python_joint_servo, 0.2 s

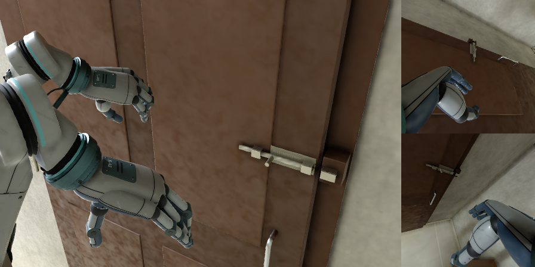R joints 155 14 83 22 34 155 123, 450 -216 1395, 0 0 -100, 100 0 0, 93, tips 15 -10 122, 21 103 119, 4 105 123, -13 105 119, -28 101 98. L joints 162 18 78 61 -36 -128 58, 451 124 1371, 24 46 -85, -96 22 -16, 37, tips 15 -18 122, 21 -71 123, 4 -69 123, -12 -71 120, -27 -84 106. Torso joints 672. Camera 463 -609 1798, 14 82 -55, 98 -18 -1
right.servo_j([2.711, 0.245, 1.457, 0.390, 0.597, 2.706, 2.146])
right.gripper.move(0.093)
right.move_thumb(0.015, -0.010, 0.122)
right.move_index(0.021, 0.103, 0.119)
right.move_middle(0.004, 0.105, 0.123)
right.move_ring(-0.013, 0.105, 0.119)
right.move_little(-0.028, 0.101, 0.098)
left.servo_j([2.821, 0.319, 1.362, 1.061, -0.630, -2.242, 1.014])
left.gripper.move(0.037)
left.move_thumb(0.015, -0.018, 0.122)
left.move_index(0.021, -0.071, 0.123)
left.move_middle(0.004, -0.069, 0.123)
left.move_ring(-0.012, -0.071, 0.120)
left.move_little(-0.027, -0.084, 0.106)
torso.move(0.672)

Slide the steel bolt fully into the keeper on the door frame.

left.servo_j([2.779, 0.290, 1.383, 1.124, -0.798, -2.143, 0.911])
left.gripper.move(0.028)
left.move_thumb(0.015, -0.026, 0.122)
left.move_index(0.021, -0.068, 0.123)
left.move_middle(0.004, -0.067, 0.123)
left.move_ring(-0.012, -0.068, 0.120)
left.move_little(-0.027, -0.075, 0.108)
